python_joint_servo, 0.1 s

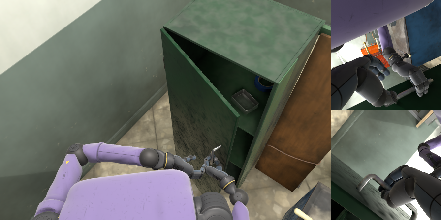R joints -33 11 26 137 100 -36 -160, 374 -324 872, 98 -19 -4, 19 98 0, 0, tips 17 39 102, 26 47 107, 7 47 107. L joints 82 -2 -87 108 56 -31 -54, 315 -246 967, 47 -77 -44, 85 52 0, 39, tips 17 -13 105, 26 -67 106, 7 -67 106. Torso joints 267. Camera -119 -165 2031, 55 2 -84, -9 -99 -8
right.servo_j([-0.578, 0.193, 0.462, 2.397, 1.744, -0.637, -2.799])
right.gripper.move(0.000)
right.move_thumb(0.017, 0.039, 0.102)
right.move_index(0.026, 0.047, 0.107)
right.move_middle(0.007, 0.047, 0.107)
left.servo_j([1.427, -0.036, -1.517, 1.887, 0.970, -0.542, -0.947])
left.gripper.move(0.039)
left.move_thumb(0.017, -0.013, 0.105)
left.move_index(0.026, -0.067, 0.106)
left.move_middle(0.007, -0.067, 0.106)
torso.move(0.267)

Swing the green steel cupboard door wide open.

right.servo_j([-0.638, 0.142, 0.481, 2.435, 1.787, -0.660, -2.862])
right.gripper.move(0.005)
right.move_thumb(0.017, 0.027, 0.103)
right.move_index(0.026, 0.056, 0.106)
right.move_middle(0.007, 0.056, 0.106)
left.move_thumb(0.017, -0.012, 0.105)
left.move_middle(0.007, -0.068, 0.107)
